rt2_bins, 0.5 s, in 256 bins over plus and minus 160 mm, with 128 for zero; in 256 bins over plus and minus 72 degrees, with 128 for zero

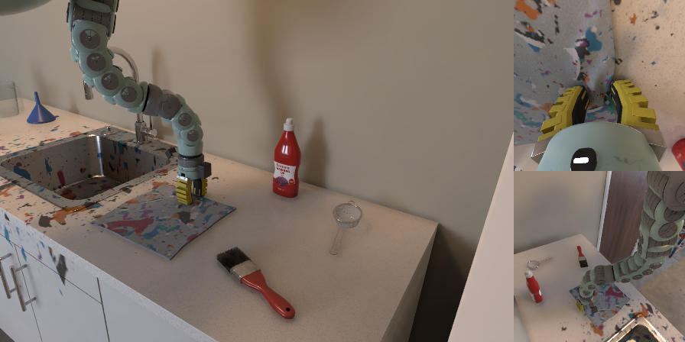R 359 -116 15, -1 0 -100, 100 6 -1, 35. Camera -323 -785 520, 76 51 -41, 57 -82 2

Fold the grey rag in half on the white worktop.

0 120 128 128 128 127 128 191
